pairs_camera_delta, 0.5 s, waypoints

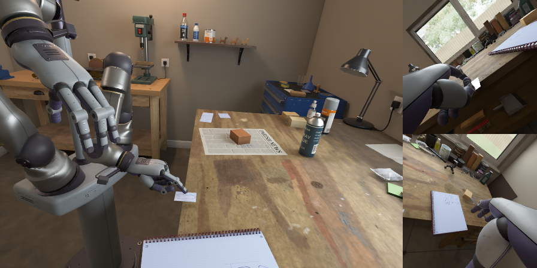R -217 -7 392, -6 91 41, 86 26 -45, 106, tips 17 -25 128, 30 128 130, 5 129 130, -19 129 126. L -109 192 698, 42 83 37, -91 37 20, 0, tips 36 -86 104, 28 -115 135, 5 -28 84, -11 -25 77. Camera 1365, 6 -91 -41

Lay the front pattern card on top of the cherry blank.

R: position x=+0 y=+0 z=+0 thumb thumb_x=+0 thumb_y=-1 thumb_z=-1 index index_x=+0 index_y=+0 index_z=+0 ring ring_x=+0 ring_y=+0 ring_z=+0 | L: position x=-2 y=-16 z=-25 rotation rx=-0.9 ry=+12.6 rz=-26.9 thumb thumb_x=+0 thumb_y=+0 thumb_z=+1 index index_x=+1 index_y=-8 index_z=-3 middle middle_x=+0 middle_y=+0 middle_z=+0 ring ring_x=+0 ring_y=+0 ring_z=+0
